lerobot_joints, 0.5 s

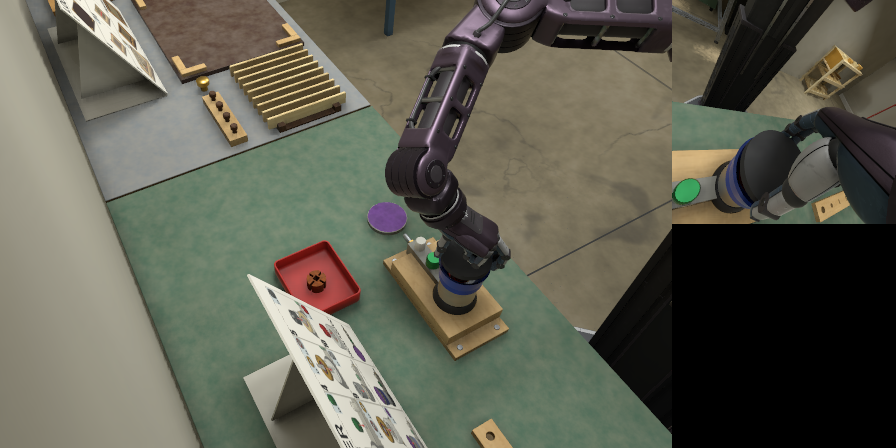R joints 93 43 -118 80 133 -79 -116, 447 -188 153, 0 -1 -100, -76 65 -1, 71, tips 13 -3 105, 20 81 106, 5 80 105, -8 36 47, -18 35 43. Torso joints 808. Base. Camera 871 156 861, -31 -55 -78, -87 49 0
{"j1.pos": 93.0, "j2.pos": 42.6, "j3.pos": -117.7, "j4.pos": 79.6, "j5.pos": 133.4, "j6.pos": -78.5, "j7.pos": -115.8, "grip.pos": 88, "thumb_x.pos": 12.5, "thumb_y.pos": -2.9, "thumb_z.pos": 105.0, "index_x.pos": 20.0, "index_y.pos": 80.5, "index_z.pos": 105.6, "middle_x.pos": 5.3, "middle_y.pos": 80.0, "middle_z.pos": 105.3, "ring_x.pos": -8.1, "ring_y.pos": 35.6, "ring_z.pos": 47.4, "little_x.pos": -18.3, "little_y.pos": 34.7, "little_z.pos": 43.3, "t1.pos": 807.7, "forward.pos": 0.0, "left.pos": 0.0, "turn_left.pos": 0.0}

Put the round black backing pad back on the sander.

{"j1.pos": 93.3, "j2.pos": 43.9, "j3.pos": -118.4, "j4.pos": 80.6, "j5.pos": 134.6, "j6.pos": -75.4, "j7.pos": -112.5, "grip.pos": 69, "thumb_x.pos": 13.2, "thumb_y.pos": 18.1, "thumb_z.pos": 106.6, "index_x.pos": 18.9, "index_y.pos": 69.1, "index_z.pos": 106.6, "middle_x.pos": 5.4, "middle_y.pos": 68.1, "middle_z.pos": 104.5, "ring_x.pos": -8.2, "ring_y.pos": 34.9, "ring_z.pos": 47.0, "little_x.pos": -18.1, "little_y.pos": 34.7, "little_z.pos": 43.3, "t1.pos": 805.7, "forward.pos": 0.1, "left.pos": -0.1, "turn_left.pos": 0.0}
